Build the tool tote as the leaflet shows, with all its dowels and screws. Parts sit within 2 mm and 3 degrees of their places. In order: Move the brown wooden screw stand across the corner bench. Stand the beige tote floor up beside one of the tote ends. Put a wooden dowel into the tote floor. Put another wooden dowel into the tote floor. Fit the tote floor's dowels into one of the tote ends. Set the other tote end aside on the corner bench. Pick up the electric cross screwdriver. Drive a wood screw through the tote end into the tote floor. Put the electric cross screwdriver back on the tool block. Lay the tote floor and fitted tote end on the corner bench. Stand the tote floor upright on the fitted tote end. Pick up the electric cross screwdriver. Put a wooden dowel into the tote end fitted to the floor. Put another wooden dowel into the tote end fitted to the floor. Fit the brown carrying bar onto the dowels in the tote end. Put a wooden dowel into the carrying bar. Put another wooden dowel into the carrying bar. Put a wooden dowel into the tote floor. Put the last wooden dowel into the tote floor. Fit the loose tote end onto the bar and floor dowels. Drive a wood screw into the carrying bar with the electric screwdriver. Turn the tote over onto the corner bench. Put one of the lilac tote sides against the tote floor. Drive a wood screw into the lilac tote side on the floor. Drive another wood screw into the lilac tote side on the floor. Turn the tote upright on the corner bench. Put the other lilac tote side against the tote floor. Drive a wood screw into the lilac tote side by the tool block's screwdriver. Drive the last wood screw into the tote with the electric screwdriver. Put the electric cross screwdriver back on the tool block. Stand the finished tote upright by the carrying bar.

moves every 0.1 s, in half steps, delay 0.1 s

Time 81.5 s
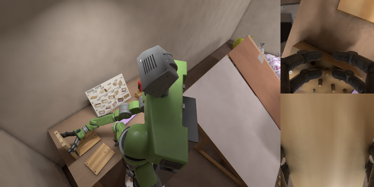C547 R367740343432497427573500432126t517424644i518576644m482576645r482424645e475700393 L464776364500600500405500532016t518516631i518484630m482484631r482516630e500705296

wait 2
Lt500495500i500505500m500505500r500495500
Rt501522506r500539508
Lm500505500r500495500
Lt500497500i500505500m500505500r500495500
Lt500497500i500505500m500505500r500495500
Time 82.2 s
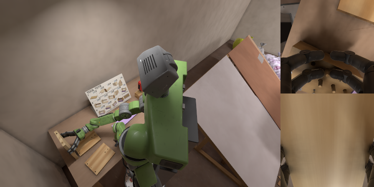C547 R367740343432497427573500432126t518424644i518576644m482576645r482424645e475700393 L464776365500600500405499532007t518511631i518488630m482488631r482512630e500705296

Lt500497500m500501500r500499500
Lt500496500i500505501r500501500
Lt500496500i500504500
Lt500501500i500501500m500502499r500498499
Lt500499498i500503497m500505497r500494497
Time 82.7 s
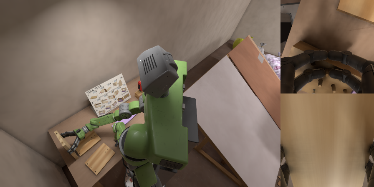C547 R367740343432497427573500432126t518424644i518576644m482576645r482424645e475700393 L464776365500600500405499532000t518507631i518494631m482489631r482512631e500705296

Lt500498497i500504496m500506496r500493496
Lm500506497
hold
hold
hold
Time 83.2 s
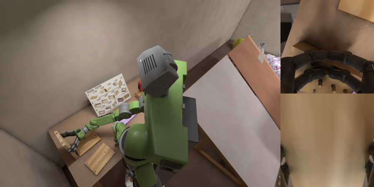C547 R367740343432497427573500432126t518424644i518576644m482576645r482424645e475700393 L464776365500600500405499532000t518507630i518495629m482490630r482510630e500705296

hold
L502496500
L502490500
L502482500
L500472500
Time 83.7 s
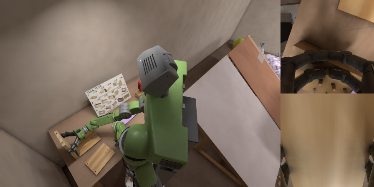C547 R367740343432497427573500432126t518424644i518576644m482576645r482424645e475700393 L465775365499600500405499532000t518507630i518495629m482490630r482510630e500705296

L494456499
L484444496500498500500
L466430494500494500500
L449420490498492500500
L429416488498490498500
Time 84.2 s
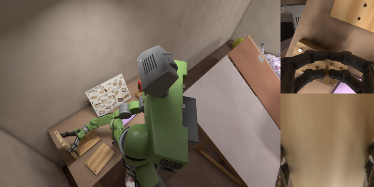C547 R367740343432497427573500432126t518424644i518576644m482576645r482424645e475700393 L460761364499600501404499530000t518507630i518495629m482490630r482510630e500702297

L417420484498490498500
L409422483500490500500
L405424483500488500500
L405428483498488500500
L407432483498488500500e443470540
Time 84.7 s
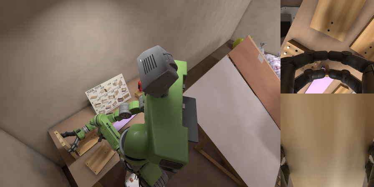C547 R367740343432497427573500432126t518424644i518576644m482576645r482424645e475700393 L440743360501600501402501521000t518507630i518495629m482490630r482510630e492694305

L409432483498488502500e437472537
L407434483500488502500e434468533
L405436483500488502500e430462530
Re500506500 L404438481500488502500
L400438480500488502500
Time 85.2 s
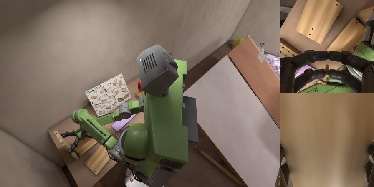C547 R367740343432497427573500432126t518424644i518577644m482576645r482424645e474700393 L412724355501600501400501510000t518507630i518495629m482490630r482510630e476685314

L396440480500486502500
L393442481500486502500e415442518
L393448481500486502500
L393456481500488504500
Rm500457508r500538508 L398468480500488504500
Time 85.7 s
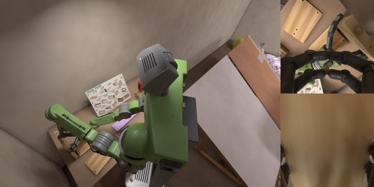C547 R367740343432497427573500432126t518424644i518577644m482576645r482424645e475700393 L385710349502600500400502498000t518507630i518495629m482490630r482510630e454670319

Re496502500 L404484481500488504500e425462505
L416502482502490504500
L439512489502492504500
L462514494
L484510498500498504500
